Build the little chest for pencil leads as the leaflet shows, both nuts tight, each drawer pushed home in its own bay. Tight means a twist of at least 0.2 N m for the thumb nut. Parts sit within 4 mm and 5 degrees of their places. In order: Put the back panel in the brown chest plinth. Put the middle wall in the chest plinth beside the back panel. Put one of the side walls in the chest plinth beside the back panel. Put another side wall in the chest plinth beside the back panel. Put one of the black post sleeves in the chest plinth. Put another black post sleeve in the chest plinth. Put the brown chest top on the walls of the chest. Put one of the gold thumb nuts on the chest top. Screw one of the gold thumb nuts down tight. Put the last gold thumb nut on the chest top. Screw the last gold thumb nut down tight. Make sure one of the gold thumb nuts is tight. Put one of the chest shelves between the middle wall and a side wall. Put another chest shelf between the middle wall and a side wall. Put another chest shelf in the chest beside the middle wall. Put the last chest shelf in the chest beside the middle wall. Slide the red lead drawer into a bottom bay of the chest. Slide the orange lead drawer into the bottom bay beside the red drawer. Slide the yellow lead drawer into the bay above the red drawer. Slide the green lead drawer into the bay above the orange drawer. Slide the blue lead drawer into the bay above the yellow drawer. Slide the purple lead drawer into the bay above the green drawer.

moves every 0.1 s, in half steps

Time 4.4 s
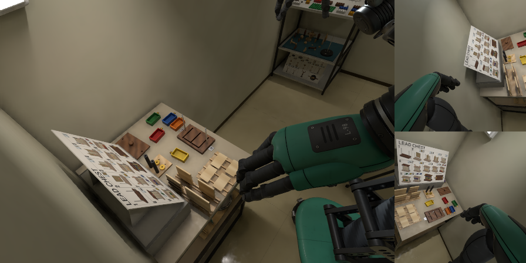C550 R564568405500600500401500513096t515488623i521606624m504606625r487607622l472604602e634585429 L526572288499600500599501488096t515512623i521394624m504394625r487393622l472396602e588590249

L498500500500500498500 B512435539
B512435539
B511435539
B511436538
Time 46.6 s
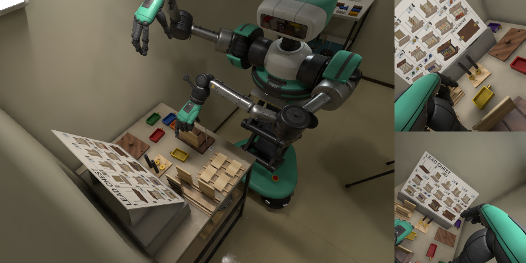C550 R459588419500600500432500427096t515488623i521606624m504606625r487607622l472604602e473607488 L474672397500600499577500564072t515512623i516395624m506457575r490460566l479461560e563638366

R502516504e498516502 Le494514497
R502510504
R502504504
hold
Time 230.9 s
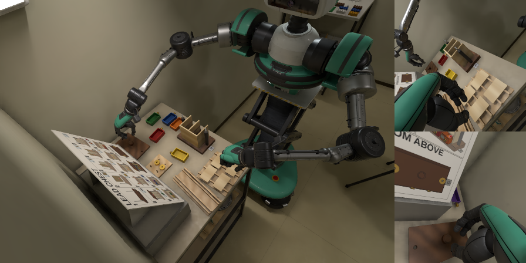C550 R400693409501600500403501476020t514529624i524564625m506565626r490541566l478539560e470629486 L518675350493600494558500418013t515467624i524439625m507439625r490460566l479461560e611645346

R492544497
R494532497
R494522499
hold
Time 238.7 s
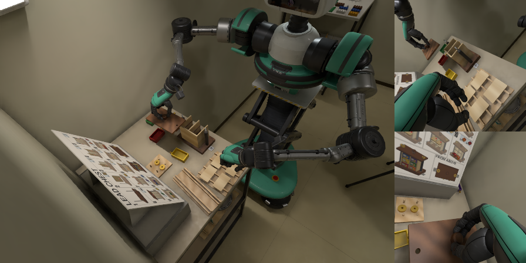C550 R449668414500600499402500482015t515531624i524561625m506561625r490543556l478541551e472621505 L518675350493600494558500418013t515467624i524439625m507439625r490460566l479461560e611644346

R549494502
R549494502502502498500
R549496502502502498500
R547498503500502500500
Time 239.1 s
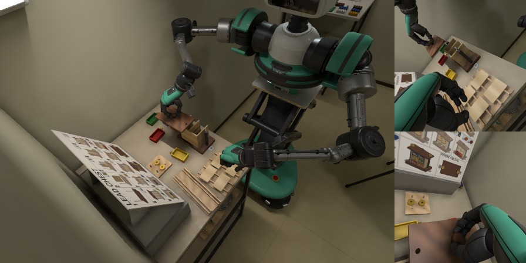C550 R460667415500600499401500484015t515531624i524561625m506561625r490543556l478541551e471621504 L518675350493600494558500418013t515467624i524439625m507439625r490460566l479461560e611644346

R549500502500502500500
R548500500
R548500498
R548502498e498494482
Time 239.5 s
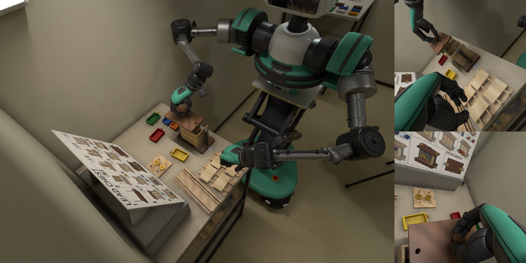C550 R470668415500600499401500485015t515531624i524561625m506561625r490543556l478541551e471621501 L518675350493600494558500418013t515467624i524439625m507439625r490460566l479461560e611644346

R544504499
R534506498
R524512499
R512512499
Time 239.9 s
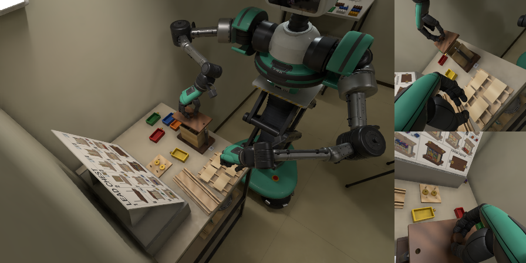C550 R478669414500600499401500485015t515531624i524561625m506561625r490543556l478541551e470621498 L518675350493600494558500418013t515467624i524439625m507439625r490460566l479461560e611644346

R504510500
hold
hold
hold
hold
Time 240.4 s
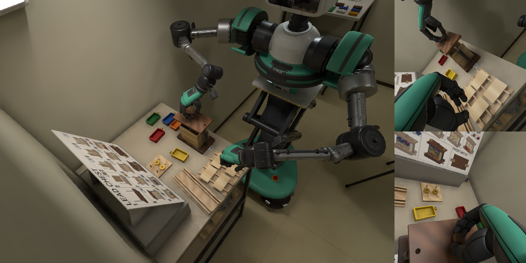C550 R478671414500600499401500485015t515531624i524561625m506561625r490543556l478541551e470621498 L518675350493600494558500418013t515467624i524439625m507439625r490460566l479461560e611644346

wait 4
R502500500
R502500500502502502500
R502502498
R502502498502502502500
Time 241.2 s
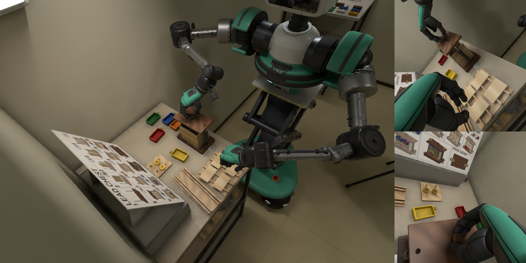C550 R478671414499600500401500486015t515531624i524561625m506561625r490543556l478541551e470621496 L518675350493600494558500418013t515467624i524439625m507439625r490460566l479461560e611644346

R504502500502502504500
R504502500
Rt501515496i499493498m500490495
R502500500
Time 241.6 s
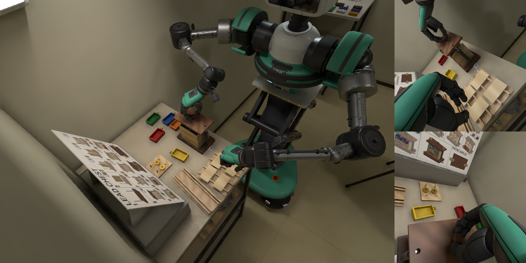C550 R479672414498600501401498487015t515531624i524561625m506561625r490543556l478541551e470622495 L518675349493600494558500418013t515467624i524439625m507439625r490460566l479461560e611644346

hold
hold
hold
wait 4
R500498500500502502500
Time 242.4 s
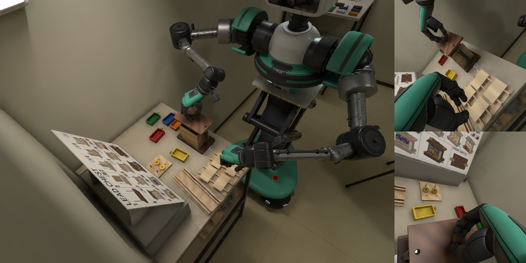C550 R479672414498600501401498487015t515530624i524561625m506560624r490543556l478541551e470622495 L518675350493600494558500418013t515467624i524439625m507439625r490460566l479461560e611644346

hold
R500500500500500500500
Rt502516495
hold
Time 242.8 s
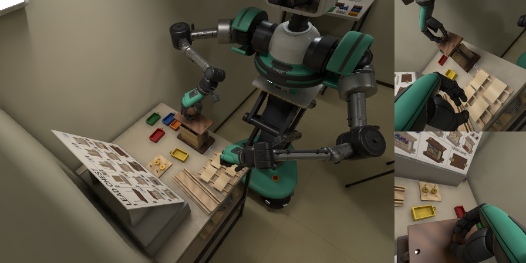C550 R479672414497600501401498487015t515530624i524561625m506560624r490543556l478541551e470622494 L518675350493600494558500418013t515467624i524439625m507439625r490460566l479461560e611644346

hold
hold
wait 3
R502498500500498500500
hold
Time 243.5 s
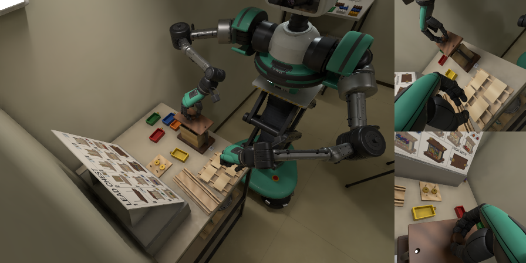C550 R479672414497600501401498486015t516530624i524561625m506560624r490543556l478541551e470622494 L518675350493600494558500418013t515467624i524439625m507439625r490460566l479461560e611644346

hold
R500500500
hold
R500502500
R500504500
hold
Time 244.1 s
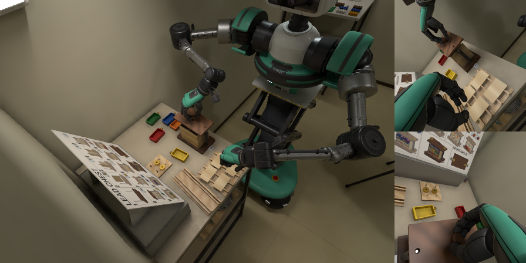C550 R479673414497600501401498486015t516530624i524561625m506560624r490543556l478541551e470622494 L518675350493600494558500418013t515467624i524439625m507439625r490460566l479461560e611644346

R502502500
hold
hold
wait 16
R500500500
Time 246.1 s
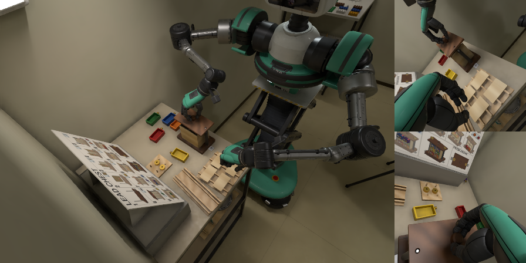C550 R479673414497600501401498486015t516530624i524561625m506560624r490543556l478541551e470622494 L518675350493600494558500418013t515467624i524439625m507439625r490460566l479461560e611644346

R500502500
R500504500500498498500
R498504500498498498500
R498504502498500498500
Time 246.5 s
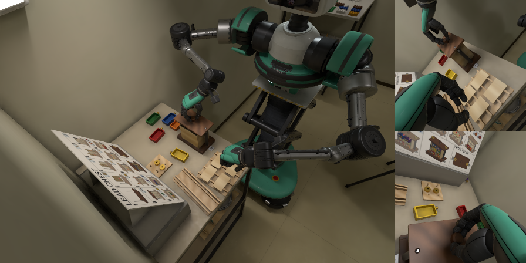C550 R479674414498600501401498486015t516530624i524561625m506560624r490543556l478541551e470623495 L518675350493600494558500418013t515467624i524439625m507439625r490460566l479461560e611644346

R500506502498500498500
R500506500498500496500
R498504500
R498504500
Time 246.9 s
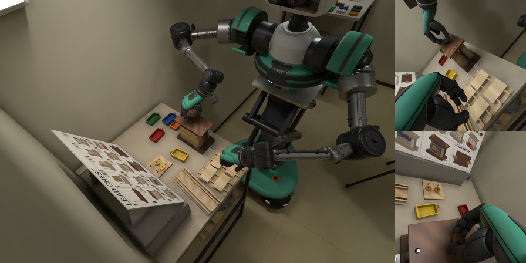C550 R479675414500600499401500486015t516530624i524561625m506560624r490543556l478541551e470623496 L518675350493600494558500418013t515467624i524439625m507439625r490460566l479461560e611644346

R498504500500500498500t500516495m500491496
R500502500
R500500502
R502500502498500500500
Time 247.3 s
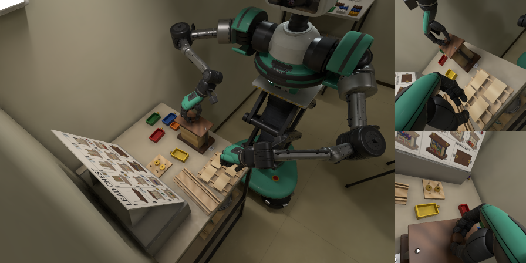C550 R479676414501600499401501486015t516530624i524561625m506560624r490543556l478541551e470623497 L518675350493600494558500418013t515467624i524439625m507439625r490460566l479461560e611644346

hold
R500500500
hold
hold
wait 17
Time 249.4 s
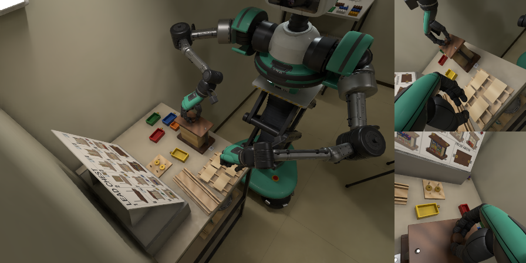C550 R479676414501600499401501486015t516530624i524561625m506560624r490543556l478541551e470623497 L518675350493600494558500418013t515467624i524439625m507439625r490460566l479461560e611644346

R500502500
hold
R500504500
R502504500
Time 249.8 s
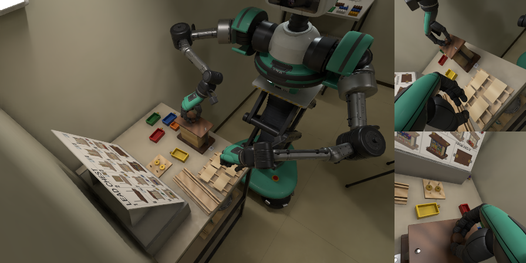C550 R479677414501600499401501486015t516530624i524561625m506560624r490543556l478541551e470624497 L518675350493600494558500418013t515467624i524439625m507439625r490460566l479461560e611644346

R502504502
R502504502498500500500
R500504500
R500504500
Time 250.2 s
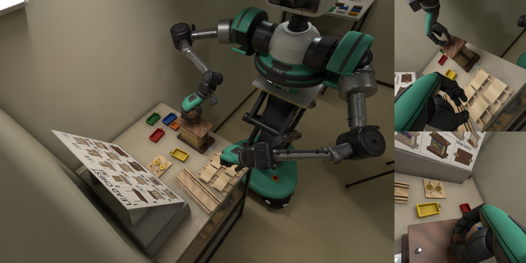C550 R479678414501600498401501486015t516530624i524561625m506560624r490543556l478541551e470624497 L518675350493600494558500418013t515467624i524439625m507439625r490460566l479461560e611644346

R502504500500500498500
R502504500
R500502500
R500502500
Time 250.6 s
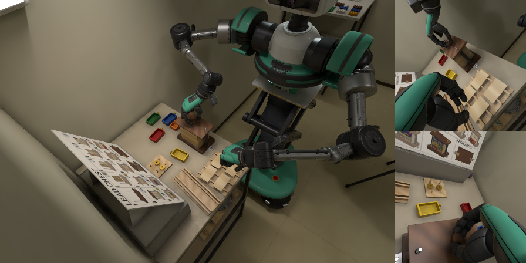C550 R479679414502600498401502486015t516530624i524561625m506560624r490543556l478541551e470624497 L518675350493600494558500418013t515467624i524439625m507439625r490460566l479461560e611644346

hold
R502500502
R502500502498500500500
hold
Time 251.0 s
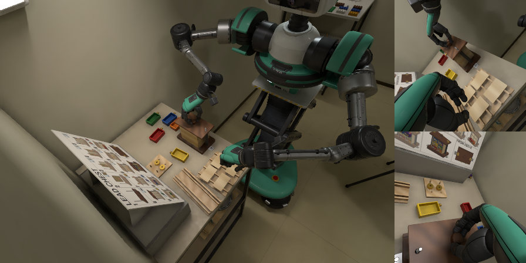C550 R479679414502600497401501486015t516530624i524561625m506560624r490543556l478541551e471625498 L518675350493600494558500418013t515467624i524439625m507439625r490460566l479461560e611644346

R500500500
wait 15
Rt501515496i499495499m499492497
Rt500507498i499498499m500496498
Rt500499500i500500499m501500500
Rt500499500i500501500m501501500
Rt500498500i500502500m500502500
Rt500498500i500502500m500502500
Rt500496500i500504500m500504500
Rt500493500i500508500m500509500r500498503l500500503
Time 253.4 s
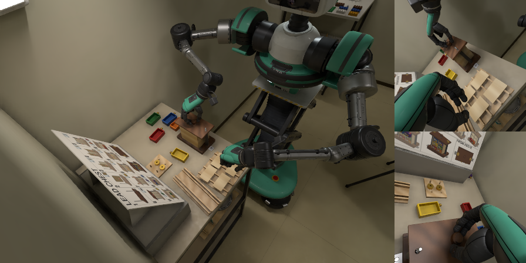C550 R479680414502600497401501486023t516526624i524564625m507564625r490543556l478541551e471625498 L518675350493600494558500418013t515467624i524439625m507439625r490460566l479461560e611644346

Rt500495500r500499503l500499503
Rr500498507l501498506
Rm500502501r500500504
Ri499501500r500500504l500500503
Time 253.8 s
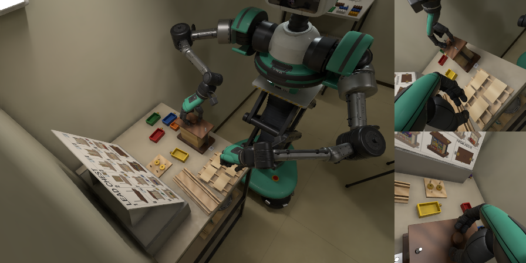C550 R479680414502600497401501486035t515522624i524571625m507572625r490541562l479539557e471625498 L518675350493600494558500418013t515467624i524439625m507439625r490460566l479461560e611644346

Rr500500502l500500502
Rr500500502
hold
Rr500499501l500500501
Rr500499501
Rr500499501
R500492500 L502490500e497508504
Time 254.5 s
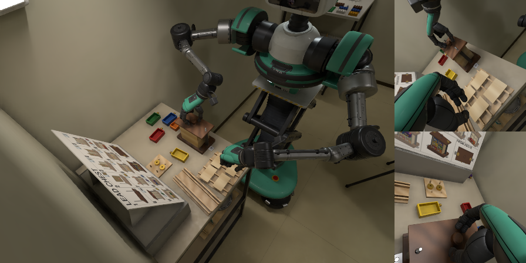C550 R479679414502600497401501486036t515521624i523572625m507572626r490540566l478540559e471625498 L518675349493600494558500418013t515467624i524439625m507439625r490460566l479461560e611644346

R500476502e504494502 L502474502e492506515
R500458502e509486505 L502458502e486494522
R500450502e509478505 L502448502e485482524
R502452502e508478501 L502454502e485480524
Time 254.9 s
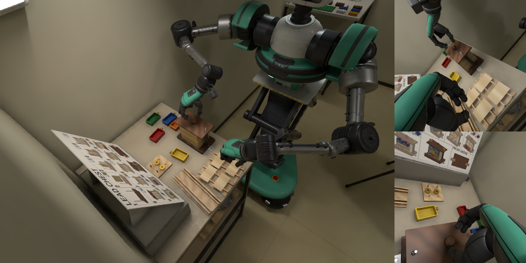C550 R479670414502600497401501486036t515521624i523572625m507572626r490540566l478540559e472622499 L518665350492600494558500418013t515467624i524439625m507439625r490460566l479461560e609643350

R502460500e508478501 L500462500e487478524
R500476498e508478501 L498476498e491478523
hold
L500502500e495504509
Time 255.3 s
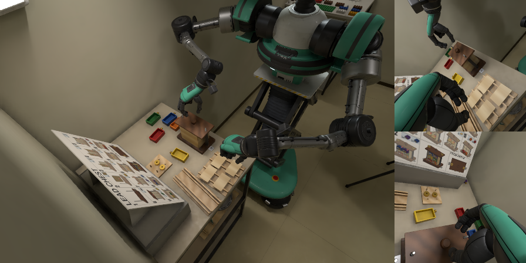C550 R479666414502600497401501486036t515521624i523572625m507572626r490540566l478540559e473617499 L518661350493600494558500418013t515467624i524439625m507439625r490460566l479461560e607639354

hold
hold
L500498500
hold
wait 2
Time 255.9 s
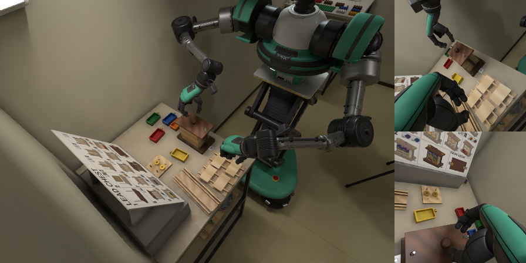C550 R479666414502600497401501486036t515521624i523572625m507572626r490540566l478540559e473618499 L518661349493600494558500418013t515467624i524439625m507439625r490460566l479461560e606640355

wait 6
R500500500
hold
hold
hold
hold
hold
R491500493500504500500t500501500i500499500m500499500
R478502484502506500500t500504499m500498499
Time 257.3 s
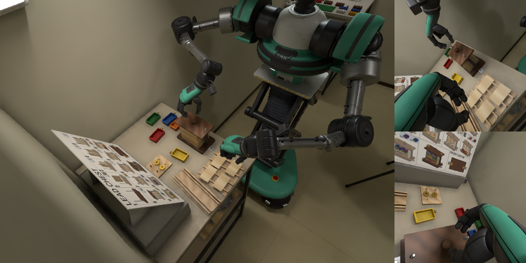C550 R478666413502600497401501488035t515522624i523572625m507572626r490540566l478540559e473618499 L518661350493600494558500418013t515467624i524439625m507439625r490460566l479461560e606640355

R463504474502508500500t500508499i500497500m499496499r500500498l501500498
R452506467500510502500t499500500i500499500m500499500r500500501l500499500
R445508464500512502500m500501500r500500501
R445510464500512502500i500501500l500500501
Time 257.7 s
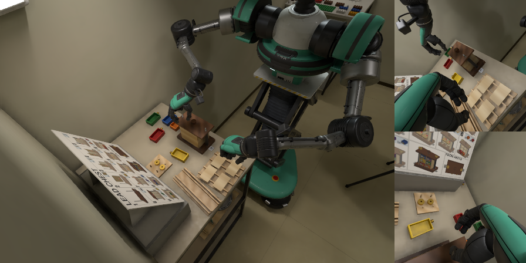C550 R467668406501600498400501495032t515524624i523570625m506571625r490540566l478539559e473618493 L518661349493600494558500418013t515467624i524439625m507439625r490460566l479461560e606640355

R447508462500512502500m500501500
R447508462500512502500
R445508462500512502500
R445510464500510502500
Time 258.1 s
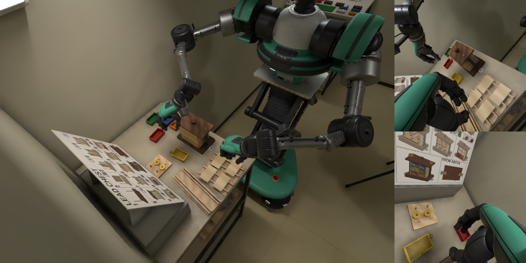C550 R455670398501600499400501504033t515523624i523571625m506571625r490540566l479539559e474619484 L518661349493600494558500418013t515467624i524439625m507439625r490460566l479461560e606640355

R449516464500510502500
R453522463500510502500
R458528465500508502500
R460534467500506502500
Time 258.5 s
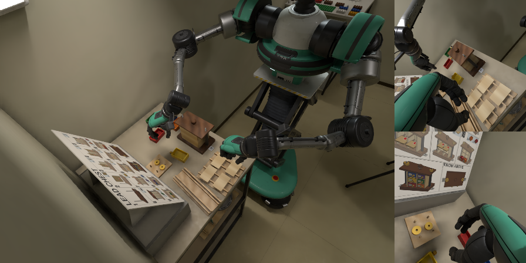C550 R445676390501600500401501511033t515523624i523571625m506571625r490540566l479539559e476621474 L518661349493600494558500418013t515467624i524439625m507439625r490460566l479461560e606640355

R462542468500506502500
R464546470498506502500
R468550472498506502500
R473554475
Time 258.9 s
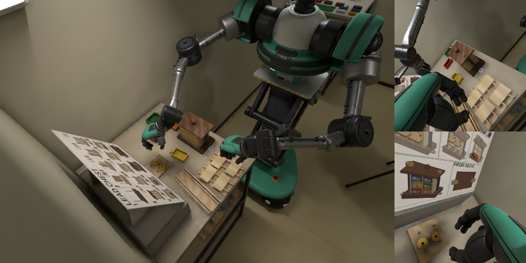C550 R437686383500600500401500515033t515523624i523571625m506571625r490540566l479539559e480624463 L518661349493600494558499418013t515467624i524439625m507439625r490460566l479461560e606640355

R477556479498502500500
R480554484498502500500
R489550491
R496546497
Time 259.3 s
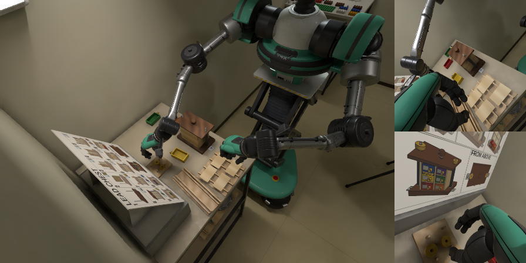C550 R434698380501600500401501516033t515523624i523571625m506571625r490540566l479539559e485628456 L518661349493600494558500418013t515467624i524439625m507439625r490460566l479461560e606640355

R500536498
R502526498
hold
R500502500
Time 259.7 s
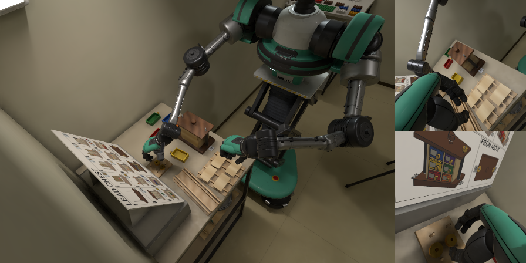C550 R434702380500600500401500516033t515523624i523571625m506571625r490540566l479539559e487631454 L518661349493600494558500418013t515467624i524439625m507439625r490460566l479461560e606640355

hold
hold
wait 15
R500504500
R500508498
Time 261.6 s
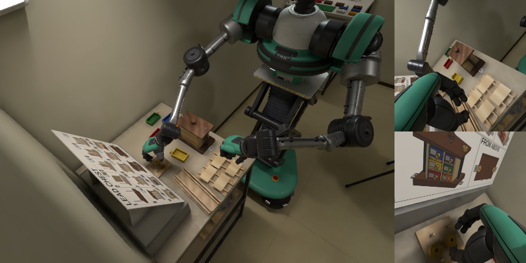C550 R434703380500600499401500516033t515523624i523571625m506571625r490540566l479539559e487631454 L518661349493600494558500418013t515467624i524439625m507439625r490460566l479461560e606640355

R500512500
R500514500500502502500
R500514502
R502514502
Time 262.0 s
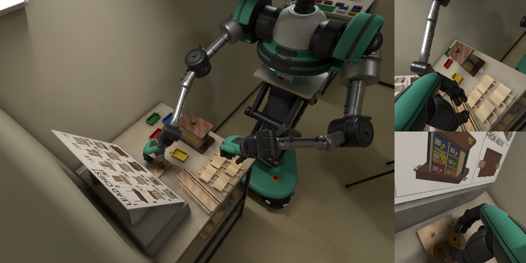C550 R434706380499600500401500517033t515523624i523571625m506571625r490540566l479539559e489632452 L518661349493600494558500418013t515467624i524439625m507439625r490460566l479461560e606640355

R500514502
R502512500
R500508498
R500506498
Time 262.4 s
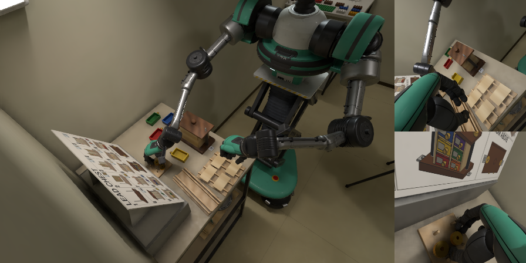C550 R434708380499600500401499517033t515523624i523571625m506571625r490540566l479539559e490633451 L518661349493600494558500418013t515467624i524439625m507439625r490460566l479461560e606640355

hold
hold
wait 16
Rt500504500i500497500m500496500
Rt500505500i500496500m500495500
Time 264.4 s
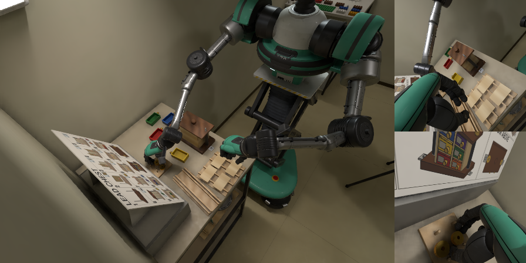C550 R434709380499600500401499517030t515524624i523569625m506569625r490540566l479539559e491633451 L518661349493600494558500418013t515467624i524439625m507439625r490460566l479461560e606640355

Rt500505500i500496500
Rt500504500i500496500m500495500
Rt500504500i500496500m500495500
Rt500504500i500496500m500495500
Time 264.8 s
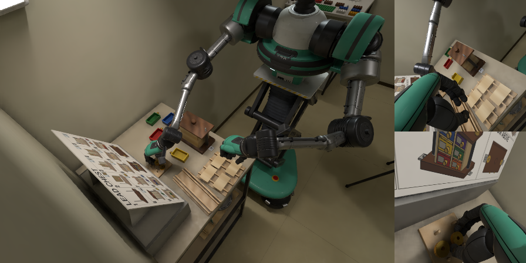C550 R434709380499600500401499517021t515529625i523565625m506564626r490540566l479539559e491633451 L518661349493600494558500418013t515467624i524439625m507439625r490460566l479461560e606640355

Rt500499500i500496500m500501500
Rt500504499i500499500m500498499r500500499
Rt501510497i500497499m500496498r500500497l500500498
Rt501513497i499497499m500494498
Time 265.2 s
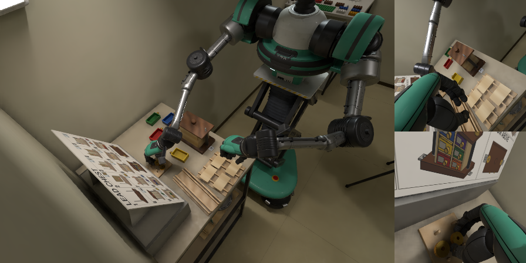C550 R434709380499600500401499517019t515530624i524564625m507564625r490540565l479539558e491633451 L518661349493600494558500418013t515467624i524439625m507439625r490460566l479461560e606640355

Rt501510497m500495498r500500497l501500497
Ri499495498m499494498r500500497
Rr500500497l501501498
Rt501509498r500500497l500500498
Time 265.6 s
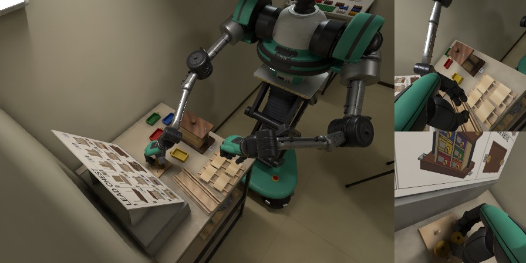C550 R434709380499600500401499517018t515530624i524564625m506563625r490540561l479540555e491633451 L518661349493600494558500418013t515467624i524439625m507439625r490460566l479461560e606640355

Rm500495499r500500497l500500498
hold
Rr500501497l500501498
hold
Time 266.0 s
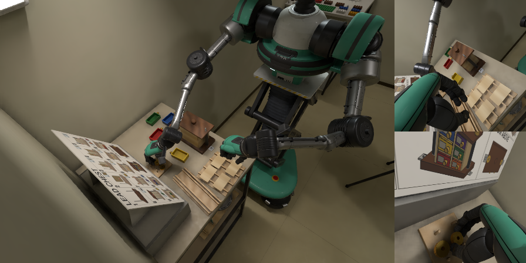C550 R434709380499600500401499517018t515530624i524563625m506563626r491540558l479540553e491633451 L518661349493600494558500418013t515467624i524439625m507439625r490460566l479461560e606640355

hold
Rr499501499l500501498
hold
hold
Rr500502499
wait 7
